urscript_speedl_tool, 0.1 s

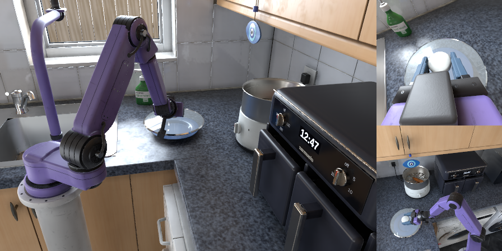R -54 477 1015, 11 47 87, 99 0 -12, 55. Camera 566, 0 47 88, 100 0 0

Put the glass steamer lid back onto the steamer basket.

speedl(in_tool([0.050, -0.001, -0.028, 0.00, 0.00, 0.00]), a=5)
rq_move(133)
